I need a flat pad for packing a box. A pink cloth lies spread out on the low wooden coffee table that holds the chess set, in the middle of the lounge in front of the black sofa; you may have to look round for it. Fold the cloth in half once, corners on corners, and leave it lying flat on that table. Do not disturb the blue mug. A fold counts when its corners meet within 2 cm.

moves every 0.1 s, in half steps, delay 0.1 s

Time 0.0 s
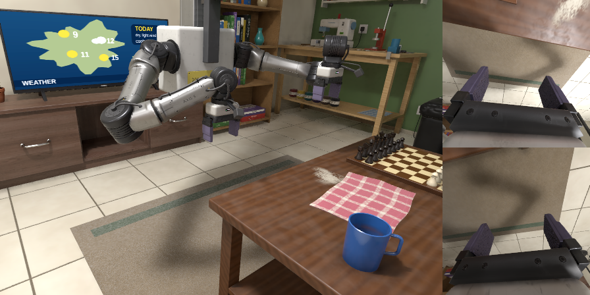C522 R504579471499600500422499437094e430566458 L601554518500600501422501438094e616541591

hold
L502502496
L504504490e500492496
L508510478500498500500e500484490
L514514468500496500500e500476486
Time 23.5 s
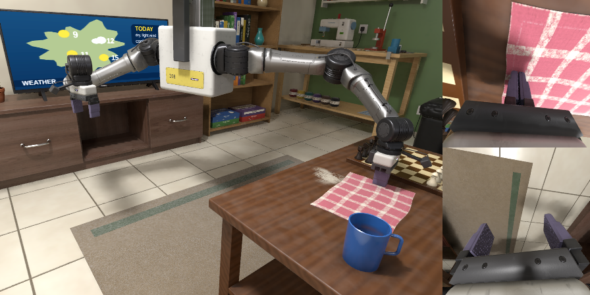C522 R374579522499600501415499553094e338566589 L633608454500600501432501426000e610525523

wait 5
L498504502
hold
hold
L498500502
L498496502
L498494500500500500514
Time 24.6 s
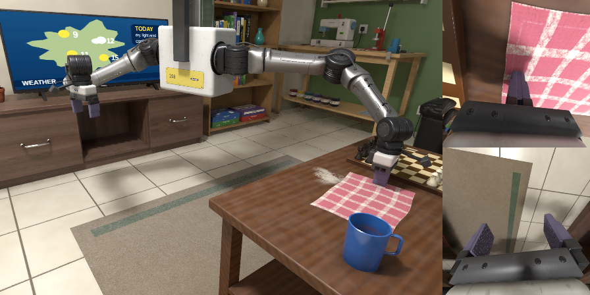C522 R374579523499600501415499553094e338566589 L633608454500600501432501427000e610525523

L498490498500500500510
L498490496500500500530
L496492494
L492496494500500500540
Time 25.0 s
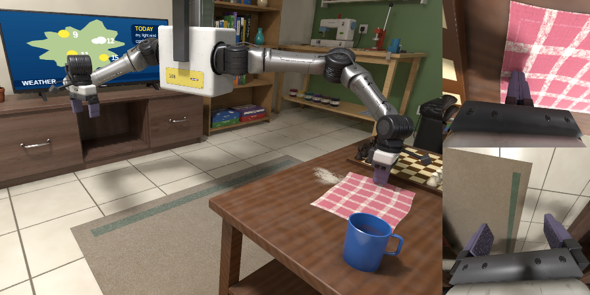C522 R374579523499600501415499553094e338566589 L632606454500600501432501426004e610525524

L490498494500500500540
L492500494500500500540
L492502492500500500540
L494504492500500500533
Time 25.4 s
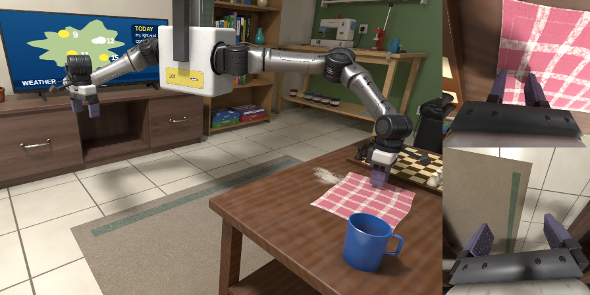C522 R374579523499600501415499553094e338566589 L630606452500600501432501426040e610524523

L496504496
L498504500
L500504502
L500506500
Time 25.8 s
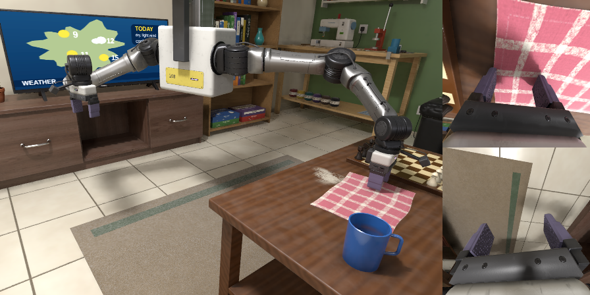C522 R374579523499600501415499553094e338566589 L630606452500600501432501426069e609524522

hold
L500504500
hold
L500504500
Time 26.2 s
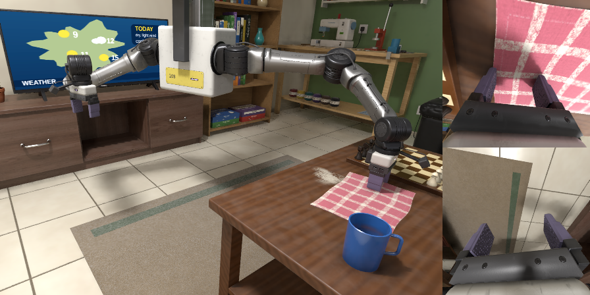C522 R374579523499600501415499553094e338566589 L630607452500600501432501426069e609525522

L500504500
L500504500
L502504500
L500504500
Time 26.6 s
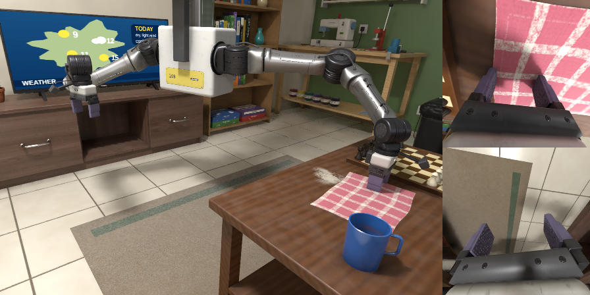C522 R374579523499600501415499553094e338566589 L630608452500600501432501426069e609525521

L500504500
L500506500
L500500500
hold
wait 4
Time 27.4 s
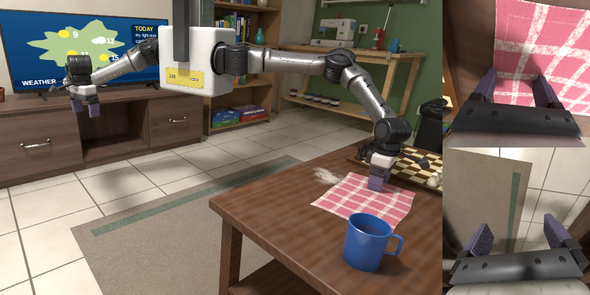C522 R374579523499600501415499553094e338566589 L630608452500600501432501426069e609525521

L500502502
L500504502
hold
L500506500
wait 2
L500506502500500500490
L500506502500500500490
L500504502500500500490
hold
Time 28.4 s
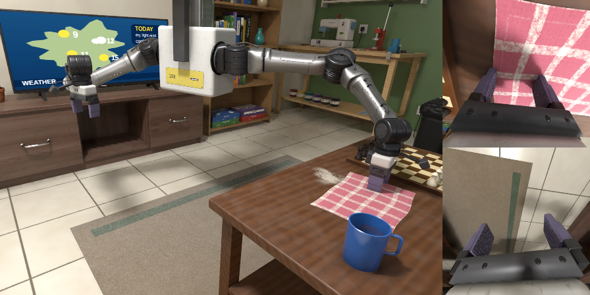C522 R374579522499600501415499553094e338566589 L630608452500600501432501426069e609525521

L498506500
L498506500
L498506500500500500494
hold
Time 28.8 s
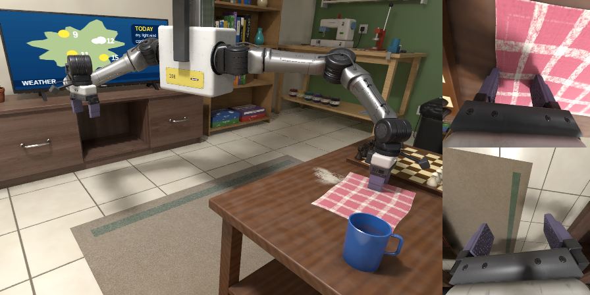C522 R374579523499600501415499553094e338566589 L630608452500600501432501426059e609525521

L498506502
hold
L498506502500500500490
L498506502500500500490
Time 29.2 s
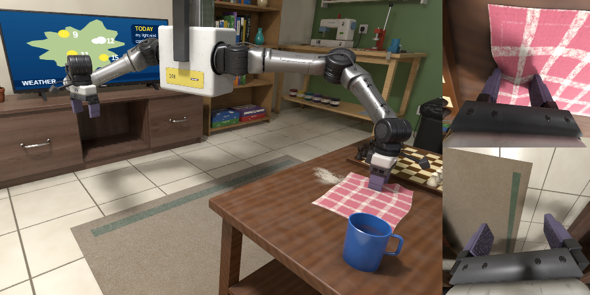C522 R374579522499600501415499553094e338566589 L630608452500600501432501426049e609525521

hold
hold
L498506502500500502493
hold
L498506502500500500500
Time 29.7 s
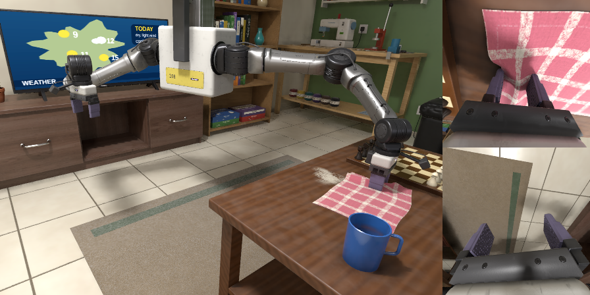C522 R374579522499600501415499553094e338566589 L630608452500600501432501426044e609525521

hold
L496506502500500500490
hold
hold
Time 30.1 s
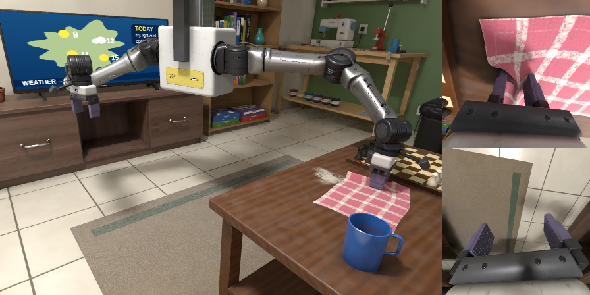C522 R374579522499600501415499553094e338566589 L630608452500600501432501426029e609525521

hold
L498506500500500502493
hold
hold
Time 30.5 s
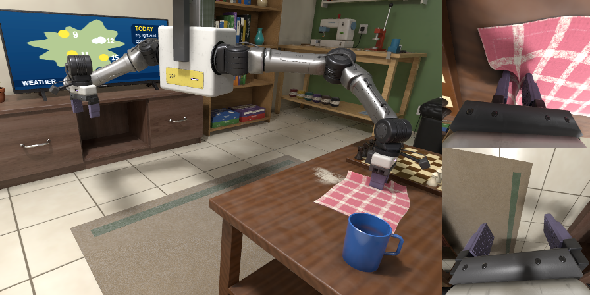C522 R374579522499600501415499553094e338566589 L630608452500600501433501426023e609525521

hold
L496506502500500500490
L496506502500502500490
hold
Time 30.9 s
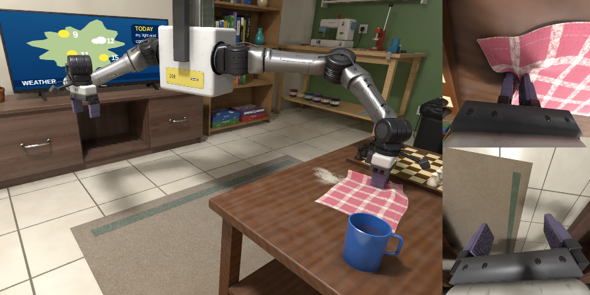C522 R374579522499600501415499553094e338566589 L630608452500600501433501426014e609525521

hold
L498506500500500500495
hold
L498508502500500500495
L498506502
L498506502
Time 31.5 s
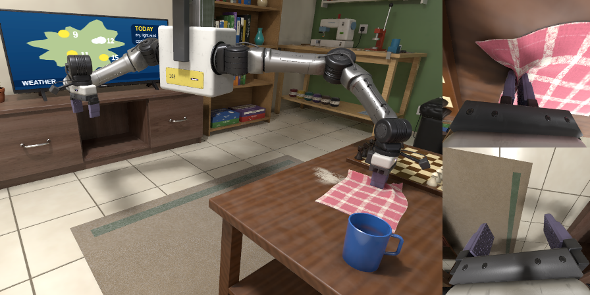C522 R374579522499600501415499553094e338566589 L630608451500600501432501426009e609525521

hold
hold
hold
hold
hold
hold
hold
hold
hold
hold
hold
hold
L498508502
hold
L498506502
hold
hold
hold
hold
hold
hold
hold
hold
hold
hold
hold
hold
hold
hold
hold
hold
hold
L498508502
hold
L498506502
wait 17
L498508502
hold
hold
L498502502
L498500502
L498498500500500500495
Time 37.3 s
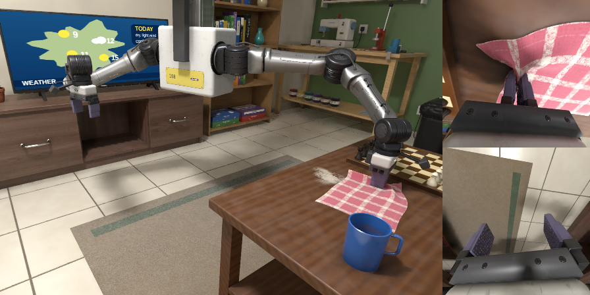C522 R374579523499600501415499553094e338566589 L630608452500600501432501427008e609525521

L498492498
L496486496
L496482494502500498500
L494478492504500498500
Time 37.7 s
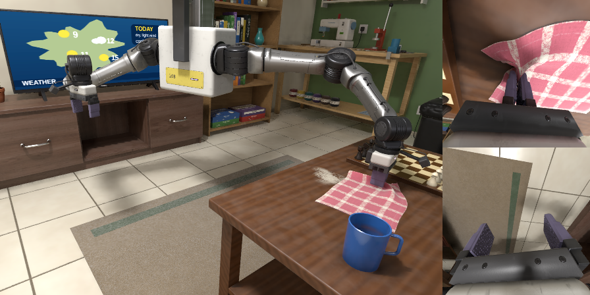C522 R374579523499600501415499553094e338566589 L629606451501600501432501426003e609524521

L490476490504500496500
L490472490506500496500
L490472488506500494500
L490472488506500494500
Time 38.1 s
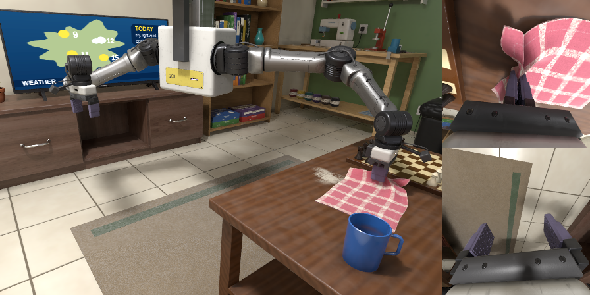C522 R374579523499600501415499553094e338566589 L627600449503600505432506427003e609523521

L490474488508500494500
L490476488508500494500
L488478488506500494500
L488480488506500494500
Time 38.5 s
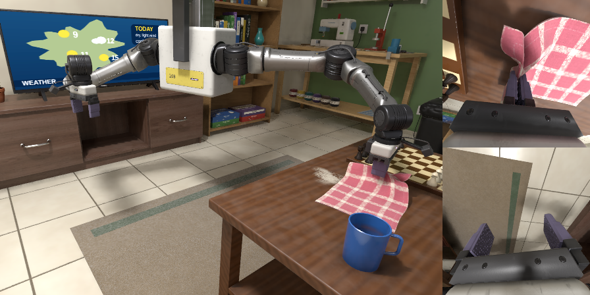C522 R374579523499600501415499553094e338566589 L625595447508599509433512427003e608521518

L488480486508500494500
L488480486508500494500
L488482484508500492500
L488484486508500492500
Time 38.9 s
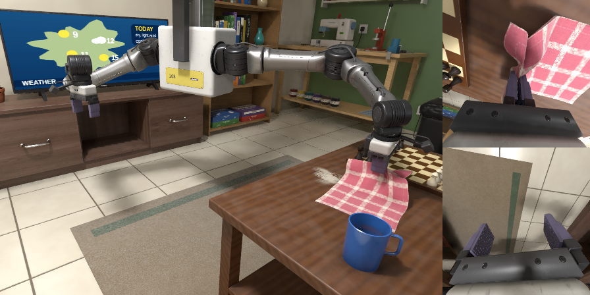C522 R374579523499600501415499553094e338566589 L623591444512598514433519428003e607521515

L488486488508500494500
L488488488506500494500
L488490486506500494500
L488488486506500494500
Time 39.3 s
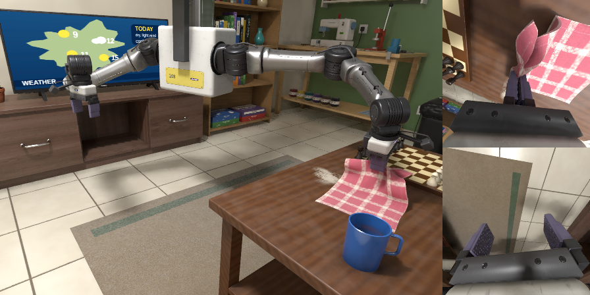C522 R374579523499600501415499553094e338566589 L620588441517597519435526429003e605521511

L488488488506500496500
L490490488506500496500
L490492488506500494500
L490494488506500494500
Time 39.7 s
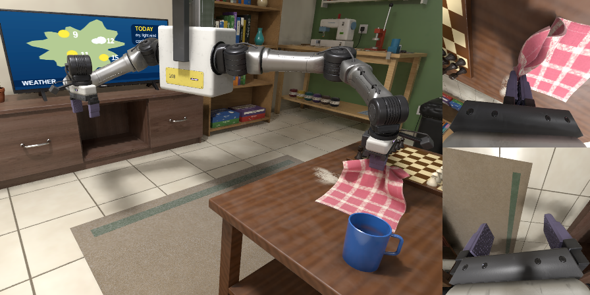C522 R374579523499600501415499553094e338566589 L618586438520595523436531430003e604522508

L490494490506500496500
L494496494
hold
hold
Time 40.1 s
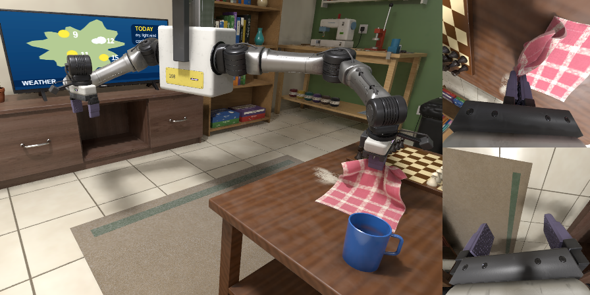C522 R373579523499600501415499553094e338566589 L616585437523594526436535431003e602522504

hold
hold
hold
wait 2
L494502492504500496500
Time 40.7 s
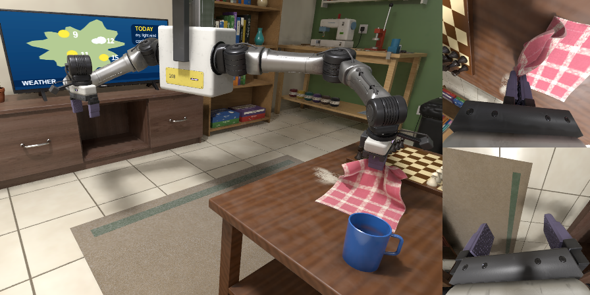C522 R374579523499600501415499553094e338566589 L616585437523594526436535431003e602522504

L488502486506500494500
L484502482508500492500
L484502482508498492500
L484504482508498492500
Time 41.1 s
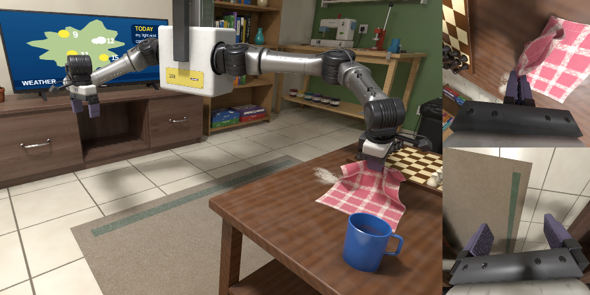C522 R374579523499600501415499553094e338566589 L614585434526592529438539432003e600524501

L486506484508500492500
L486506486508500494500
L488506486508500494500
L486508486508498494500
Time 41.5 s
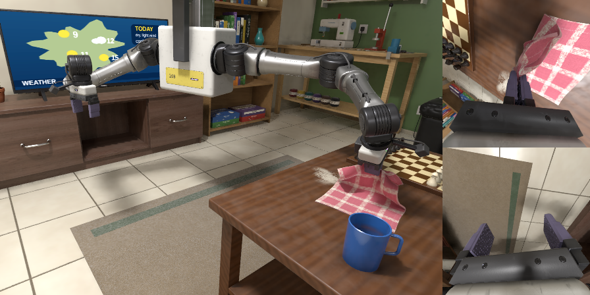C522 R374579523499600501415499553094e338566589 L611586431530589535440546434003e597526495

L486512486508498492500
L486514484506500492500
L486516484508500492500
L486518486508498494500
